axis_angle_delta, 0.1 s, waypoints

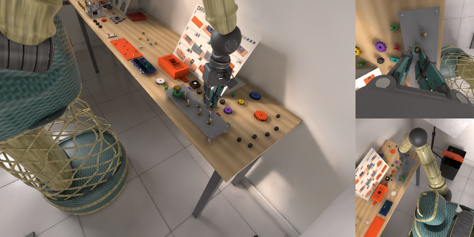R 541 -476 111, -2 -5 -100, -93 38 0, 14. Base. Camera 128 -789 568, 42 50 -75, 81 -58 7

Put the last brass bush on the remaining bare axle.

position: 0.1 -0.1 -0.6; rotation: -0.34 0.00 0.94 1.0; gripper: 0.0
base: 0.0 0.0 0.0
